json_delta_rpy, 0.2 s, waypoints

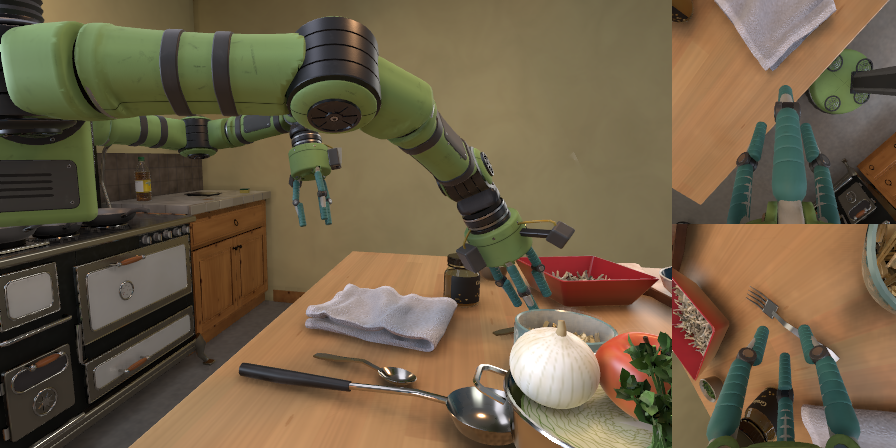R 704 -322 52, 51 -16 -85, -66 -70 -27, 39. L 514 31 150, -4 -37 -93, -90 -38 19, 51. Camera 121 -745 271, 48 86 -15, 87 -49 0

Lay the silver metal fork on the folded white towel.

{"right": {"position": {"x": 15.4, "y": -6.0, "z": -28.2}, "rotation": {"roll": -0.3, "pitch": 0.4, "yaw": -0.3}, "grip": 0.30}, "left": {"position": {"x": 0.8, "y": -0.5, "z": -0.3}, "rotation": {"roll": -0.7, "pitch": -0.3, "yaw": 0.0}}}
